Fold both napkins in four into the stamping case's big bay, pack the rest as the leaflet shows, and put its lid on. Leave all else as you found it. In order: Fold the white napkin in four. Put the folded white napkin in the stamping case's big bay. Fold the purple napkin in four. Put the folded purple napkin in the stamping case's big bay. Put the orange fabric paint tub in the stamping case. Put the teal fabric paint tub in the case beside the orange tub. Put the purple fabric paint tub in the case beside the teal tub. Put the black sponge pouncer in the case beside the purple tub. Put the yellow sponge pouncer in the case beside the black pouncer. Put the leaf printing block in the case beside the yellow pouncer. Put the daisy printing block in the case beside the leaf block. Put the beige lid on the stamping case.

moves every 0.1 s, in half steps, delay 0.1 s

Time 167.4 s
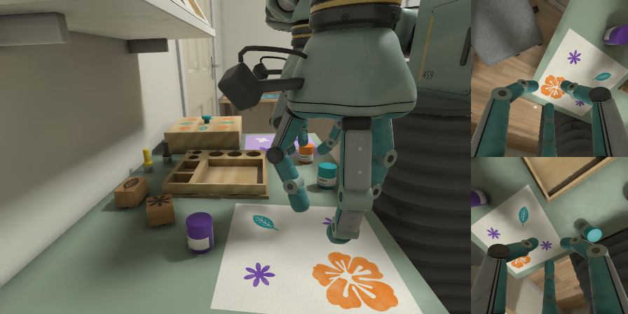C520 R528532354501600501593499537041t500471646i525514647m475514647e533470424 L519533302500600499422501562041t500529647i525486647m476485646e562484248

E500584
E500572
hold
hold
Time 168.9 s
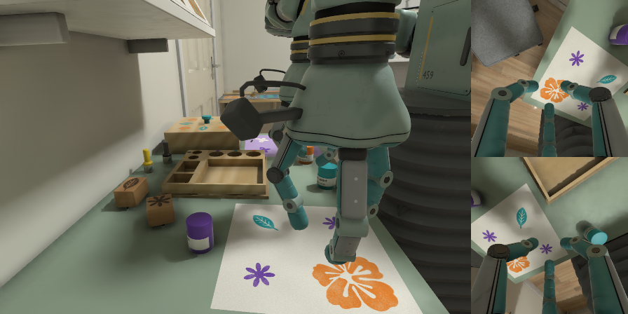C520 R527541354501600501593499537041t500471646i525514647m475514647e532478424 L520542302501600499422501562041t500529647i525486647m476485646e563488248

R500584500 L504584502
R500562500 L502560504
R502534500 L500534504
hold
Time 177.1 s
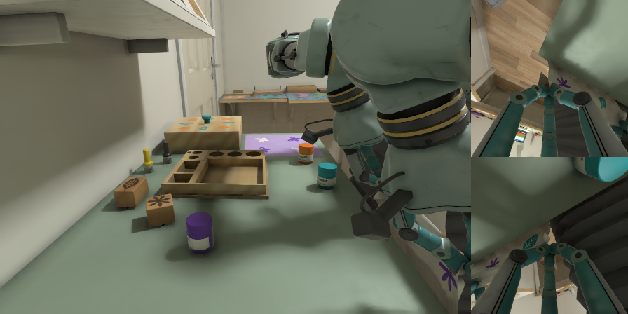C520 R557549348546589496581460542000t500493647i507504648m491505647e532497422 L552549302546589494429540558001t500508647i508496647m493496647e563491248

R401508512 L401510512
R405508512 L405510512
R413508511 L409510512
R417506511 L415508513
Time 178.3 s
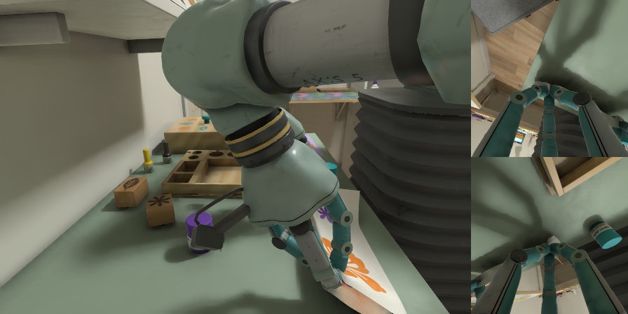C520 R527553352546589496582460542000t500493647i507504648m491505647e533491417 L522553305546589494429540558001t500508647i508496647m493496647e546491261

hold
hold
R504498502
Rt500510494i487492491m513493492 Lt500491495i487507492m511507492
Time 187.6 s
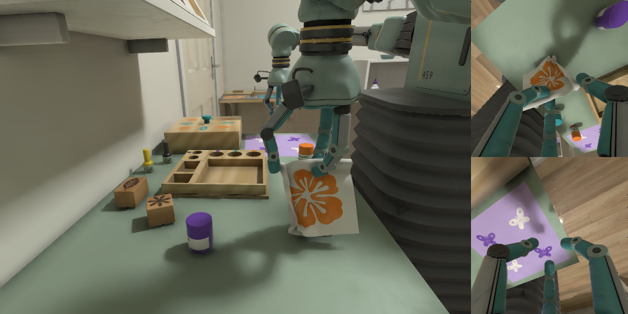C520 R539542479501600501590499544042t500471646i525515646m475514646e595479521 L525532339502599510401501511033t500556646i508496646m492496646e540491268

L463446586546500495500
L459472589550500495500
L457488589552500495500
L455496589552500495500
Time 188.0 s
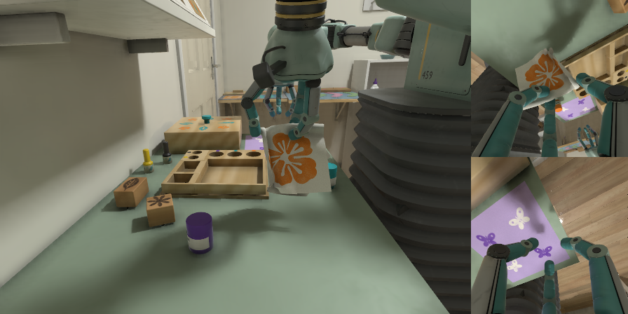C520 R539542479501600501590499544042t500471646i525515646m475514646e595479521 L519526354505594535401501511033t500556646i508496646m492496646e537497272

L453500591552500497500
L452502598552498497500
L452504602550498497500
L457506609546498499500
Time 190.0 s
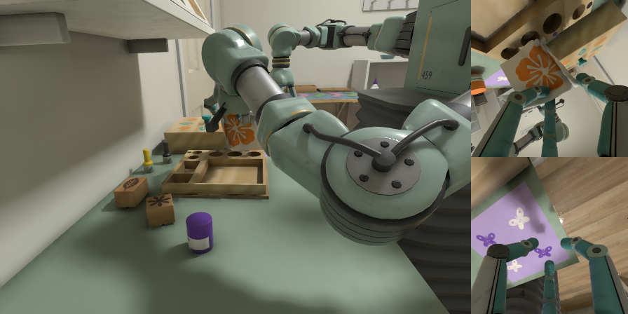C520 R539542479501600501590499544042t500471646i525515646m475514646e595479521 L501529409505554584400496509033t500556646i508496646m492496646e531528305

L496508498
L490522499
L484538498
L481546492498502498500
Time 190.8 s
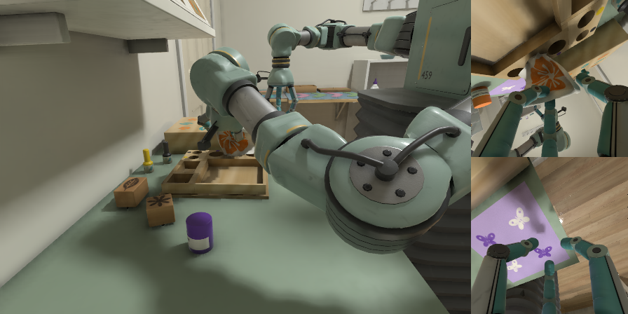C520 R539542479501600501590499544042t500471646i525515646m475514646e595479521 L496540405508557582401498510033t500556646i508496646m492496646e532530303

L489530433484502498500
L491526429484502498500
L495522428484502500500
L495520430484500500500
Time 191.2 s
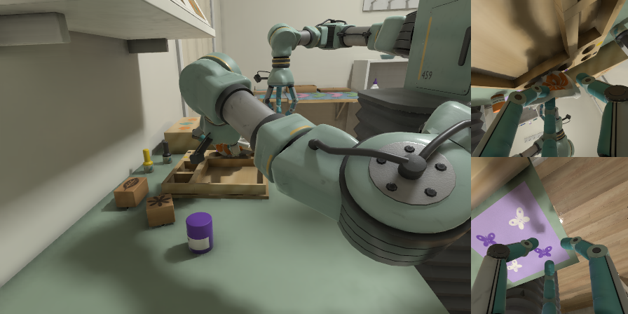C520 R539542479501600501590499544042t500471646i525515646m475514646e595479521 L494546394509564576401500511033t500556646i508496646m492496646e533527297

L495518434486500501500
L496514438488500501500
L496512446
L499510456494500501500
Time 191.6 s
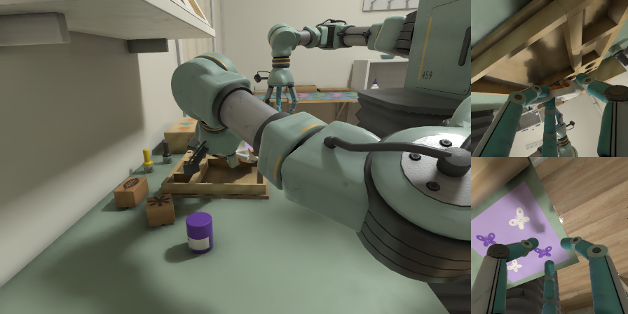C520 R539542479501600501590499544042t500471646i525515646m475514646e595479521 L493549384508569571401500511033t500556646i508496646m492496646e534524291

L501506470
hold
L501500492498500500500
hold
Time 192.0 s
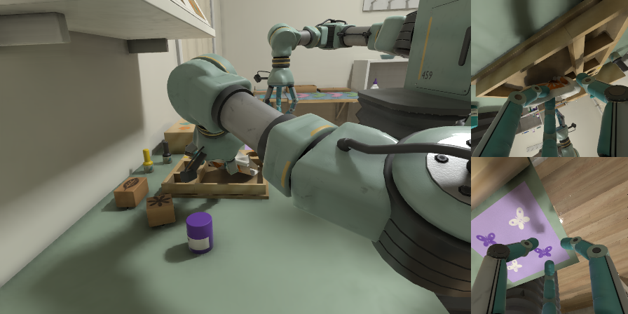C520 R539542479501600501590499544042t500471646i525515646m475514646e595479521 L493550380508571570401501511033t500556646i508496646m492496646e535524288

hold
hold
Li508494500m492494500
Li508495499
Li508495499m492495499
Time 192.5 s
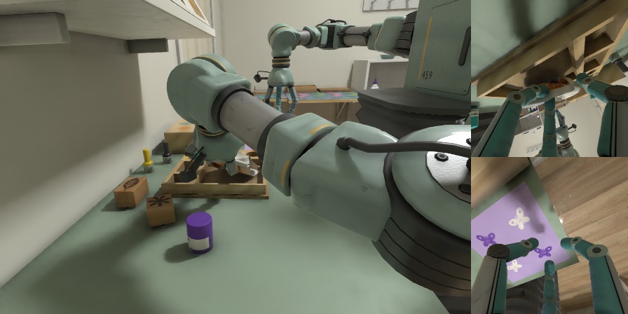C520 R539542479501600501590499544042t500471646i525515646m475514646e595479521 L493550380508571570401501511040t500556646i512493646m488493646e535524288

Li510494500m490495500
Li511493501m489494500
Li512493501m488493501
Li511494501m489494501
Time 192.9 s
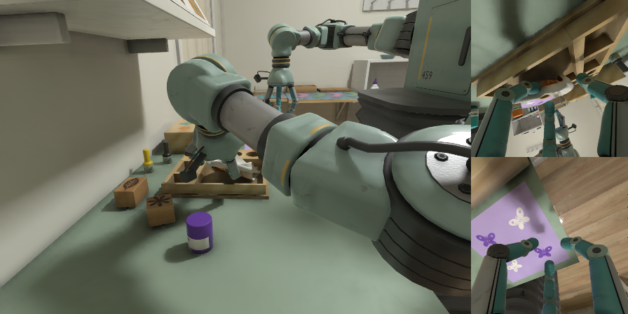C520 R539542479501600501590499544042t500471646i525515646m475514646e595479521 L493550380508571570401501511058t500556646i524486646m476486646e535524289

hold
hold
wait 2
L503488490500500502500
L504480481500498504500
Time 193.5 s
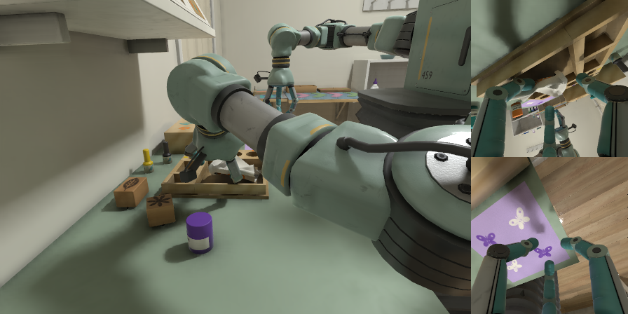C520 R539542479501600501590499544042t500471646i525515646m475514646e595479521 L493550380508571570401501511068t500556646i531482647m469483646e535524288

L507472473497498508500
L509470475489496511500
L515476488477496514500e491474495
L519484504467494515500
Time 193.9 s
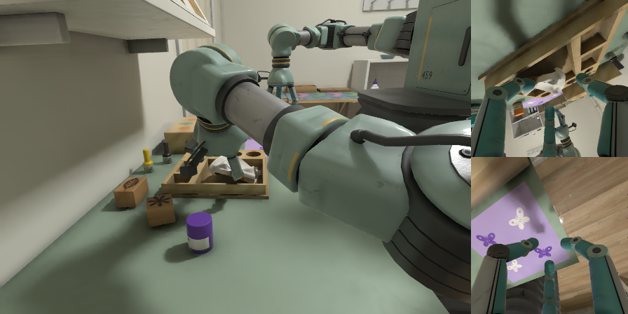C520 R539542479501600501590499544042t500471646i525515646m475514646e595479521 L494546377504573568401497510068t500556646i531482647m469483646e536520285

L522492518461494514500
L521498524457494515500
L519502526455496513500
L515506525453496511500
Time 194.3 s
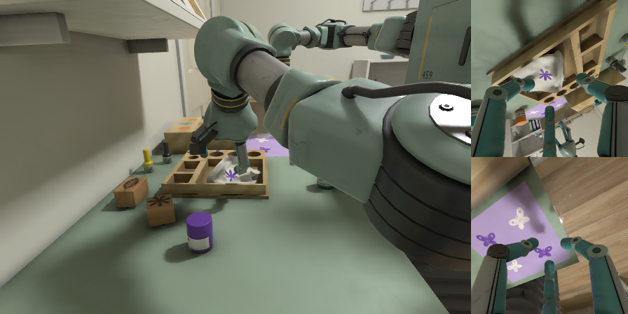C520 R539542479501600501590499544042t500471646i525515646m475514646e595479521 L496546379496586551401490508068t500556646i531482647m469483647e530513290

L511510525453496509500
L507516525452496505500
L500522524452498501500
L496526523452498499500
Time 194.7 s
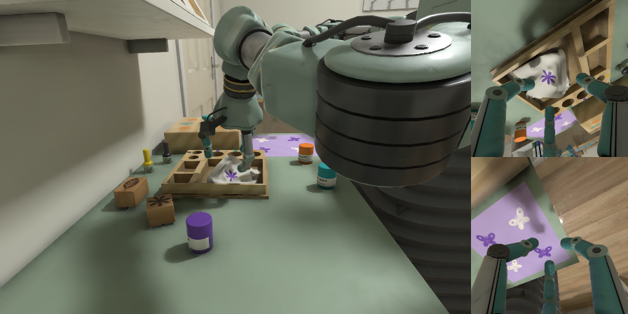C520 R539542479501600501590499544042t500471646i525515646m475514646e595479521 L498549382491596527401488509068t500556646i531482647m469483647e523504302

L494526519458498498500
L493526515466498500500
L497528508476500499500
L498530504
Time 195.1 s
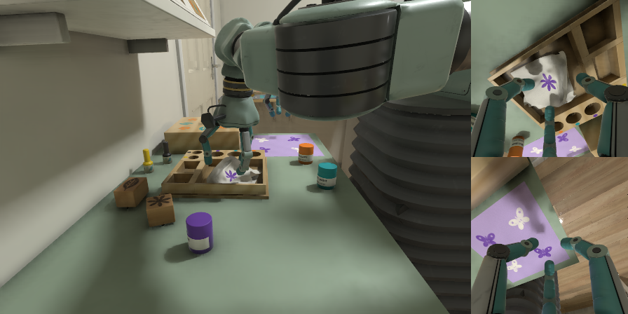C520 R539543479501600501590499544042t500471646i525515646m475514646e595479521 L496553385492600505401492510068t500556646i531482647m469483647e520498315

L502526500
L504522498
L504514498
hold
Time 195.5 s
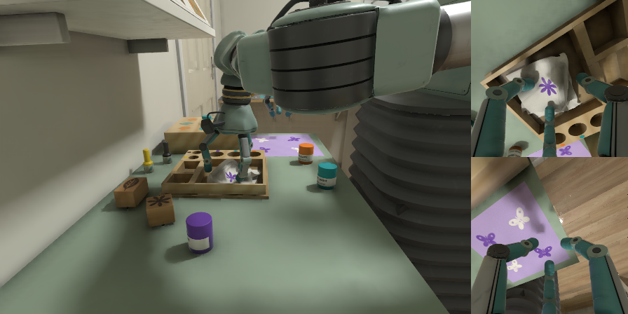C520 R539542479501600501590499544042t500471646i525515646m475514646e595479521 L496558385493600500401493511068t500556646i531482647m469483647e520500317

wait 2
L502498498
hold
R502504498 L502490498t500490500i496502500m504502500
R502516498 L504478498t500487500
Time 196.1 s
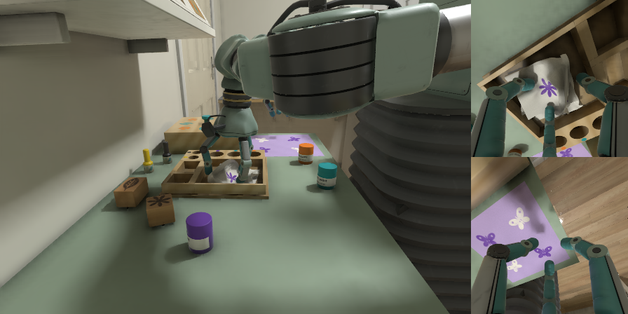C520 R539542479501600501590499544042t500471646i525515646m475514646e595479521 L496559385493600500401493511068t500556646i531482647m469483647e520500317

R504536498 L512458497t500488500i496502500m504502500
R504560498 L524436496t500488500i497502500m504502500
R502568498 L541428506500502500500t500488500
R502562498 L563436528500510500500t500488500
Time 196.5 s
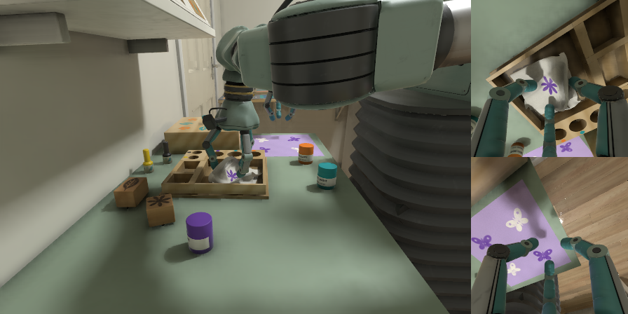C520 R539549479501600501590499544042t500471646i525515646m475514646e594482521 L498552385492600501401492511050t500539647i526485647m474485646e520495316

R500544498 L578458556498518498500t500497499i493504498m506503498
L587480583498528496500t500490496i482510493m518510493
L589498599498532496500t500498500i498501500m502501500
R502500498 L591510605498536496500t500491498i494503497m507504497e503516604
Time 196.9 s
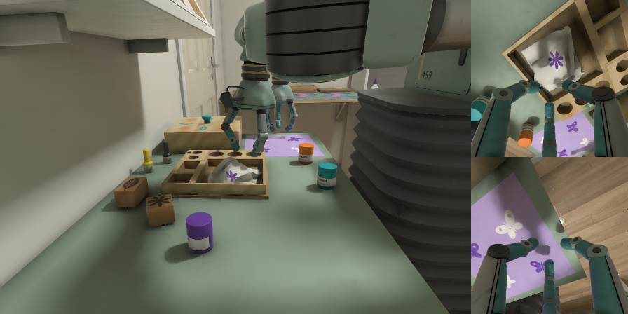C520 R539556479501600501590499544042t500471646i525515646m475514646e593484521 L510546394493600500403493521027t500528644i516491643m484491643e519492326

L589518603497536494500t500502503i510494504m489494504
L587524602499536494500t500502502
L581530600499534492500t500504502
L573540599499534492500
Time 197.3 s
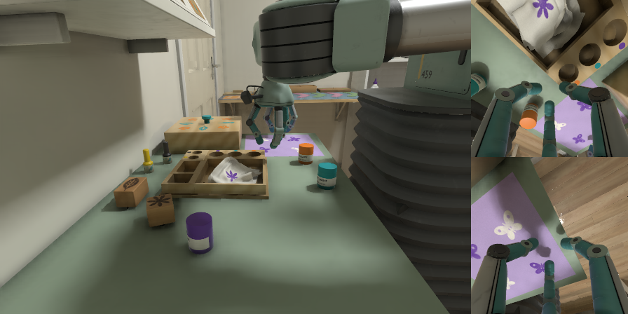C520 R539557479501600501590499544042t500471646i525515646m475514646e593484521 L524549411496600500409496540038t500528647i523487646m477487646e521495343

L561542588499530492500m499499500
L545536570499524494500
L531524545
L516512522
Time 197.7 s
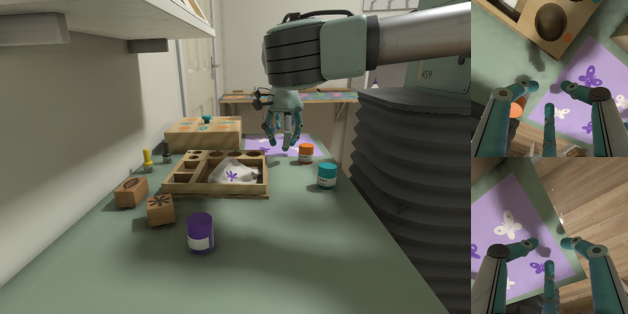C520 R539557479501600501590499544042t500471646i525515646m475514646e593484521 L533555424500600499416501554041t500529647i525486647m475486647e524498356

hold
hold
hold
hold
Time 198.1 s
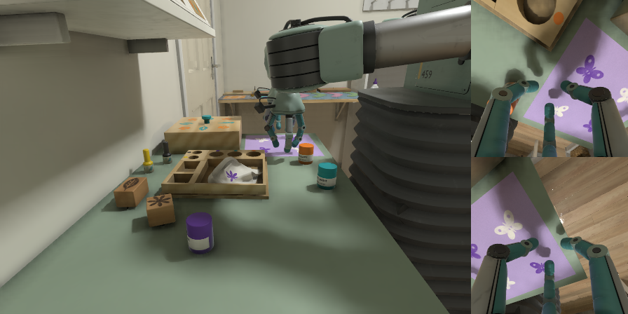C520 R539557478501600501590499544042t500471646i525515646m475514646e593484521 L534557426501600499417501556041t500529647i525486647m475486647e525499357

R500504498 L502506500500502500500
R500512498 L504514500
R500520498 L504522500
R500524498 L504524500
R500520498 L502522502
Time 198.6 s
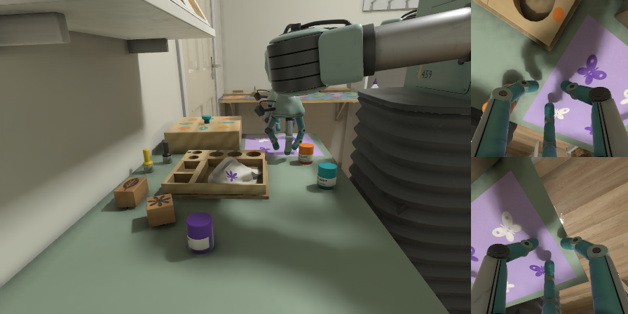C520 R539560478501600501590499544042t500471646i525515646m475514646e593485520 L535560427501600499417501556041t500529647i525486647m475485647e525501358

R500514498500500502500 L502516502500500502500
R502508498
L502506498
Rm500500501
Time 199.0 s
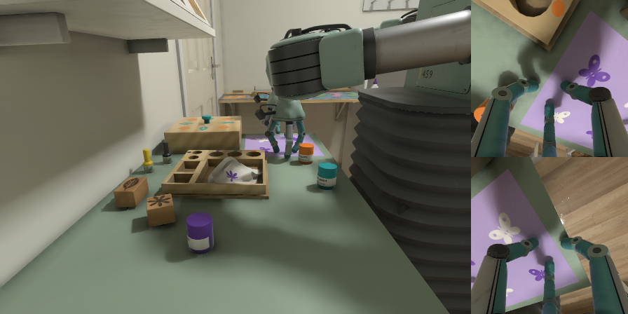C520 R538561478500600501590500544042t500471646i525515646m475514646e592486520 L535561427500600499417501556041t500529647i525486647m476485646e526502358

hold
Rt500502500i497498500m502499500
Rt500505499i493496498m506496498 Lm499500501
Rt500507498i490494497m509495497 Lt500495500i496502500m503502500
R502504496t500507498i491494497m508495497 L500506500
R502502496t500505499i494496498m506497498 L500506502t500495500m504503500
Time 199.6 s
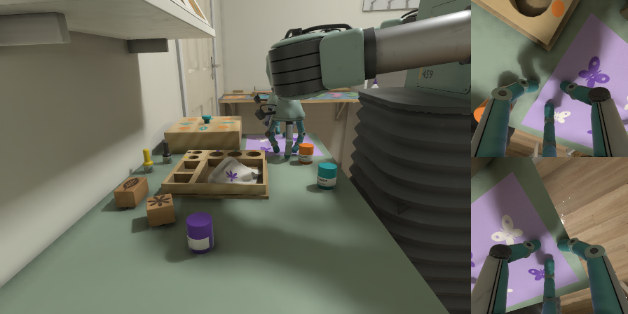C520 R538561478500600501590500544025t500478644i517510644m482510644e592486520 L535561427500600499417501556037t500526647i524486647m477486646e526502358

R501500494t500504500i496498499 Lt500495500i496503500m503502500
R501500494t500503500m503498500 L502506502t500495500i496503500m503502500
Rt500503500i497499500m503498500 L502506502t500495500i496503500m503502500
R502500496i497499500m503498500 L504506502t500495500i496503500m503502501
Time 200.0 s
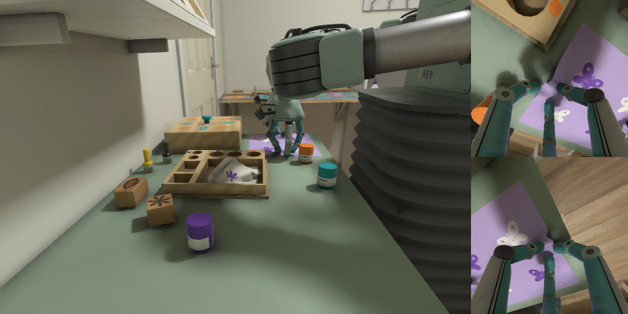C520 R538562478500600501590500544016t500482644i513508643m486508643e592486520 L535562428500600499417500556027t500520646i520488646m481489646e526502359

R501500494t500502500i497498500 L504504502t500496500i496502500m503502501
Rt500502500m502499500 L504504502t500496500i496502500m503502500
R501500494t500502500i498498499m502499500 L502504502t500496500i496502500m503503500
R501498494t500502500i498499499m502499499 L500504502t500496500i496502500m503503500
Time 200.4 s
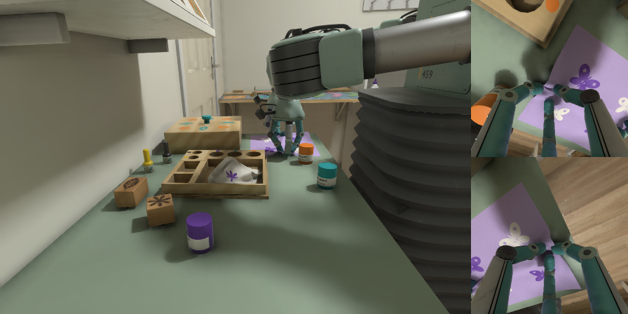C520 R538562477500600501590500544010t500485643i510506643m489506643e591486520 L535562429500600499417500556018t500514646i516490646m485491646e526502359

R503498492t500502500m502499499 L502504502t500496501
Ri498499500m502499500 L502504502t500496501i496502501m503502501
R501498492 L502504504t500496501m503502501
R501498494t500501500m502499500 Lt500496500i496503500m503502500
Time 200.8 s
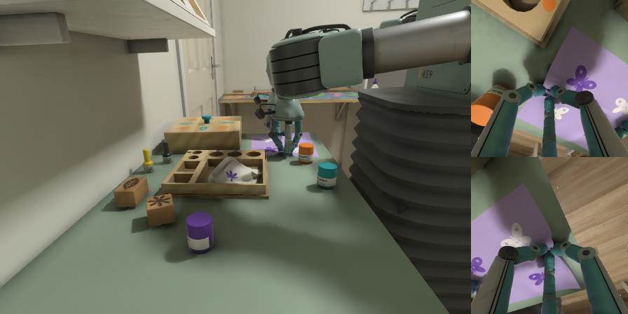C520 R538562476500600501590500544006t500488643i509505642m491505643e591486520 L535561429500600499417500556008t500509647i513492647m489493646e526501360

Ri498499500 Lt500495500i495503500m504503500
Rt500501501 Lt500495500i495503500m504503500
Rt500501501m501499500 Lt500495500i496503500
Rt500502501m502499500 Lt500500499i495504500m505503500
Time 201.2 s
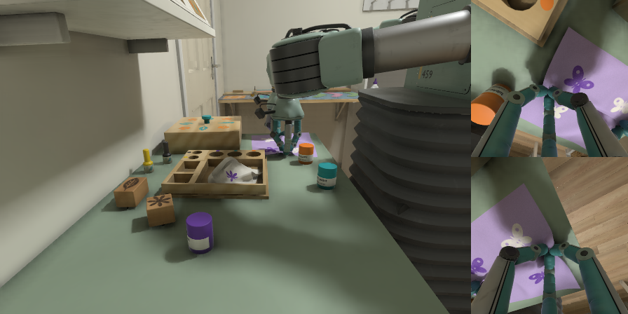C520 R538562476500600501590500544003t500489643i507504643m492505642e590486520 L535561430500600499417500556002t500505648i510494648m492494647e527501361

Rt500502500i498499500 Li494504499m501501499
Ri498499499m503499499 Li493504499
Rt500502500i497498499m503498499 Li493504498
R502490500t500505498i494496497m506497497 L502500500i495503499
